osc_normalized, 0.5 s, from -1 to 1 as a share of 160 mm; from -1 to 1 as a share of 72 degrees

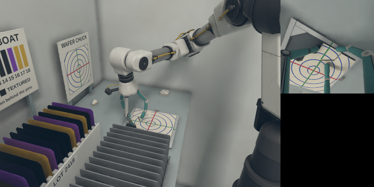R 310 -417 823, -16 -7 -98, -46 -88 14, 55, tips 0 -33 199, 29 17 199, -30 16 200. Base. Camera 458 304 1337, -21 -86 -47, -97 23 1

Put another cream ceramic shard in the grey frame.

[-0.002, -0.002, 0.018, 0.000, 0.000, 0.000, 0.37, 0.000, 0.000, 0.000, 0.010, 0.001, 0.001, 0.000, 0.000, 0.000, 0.000, 0.000, 0.000]
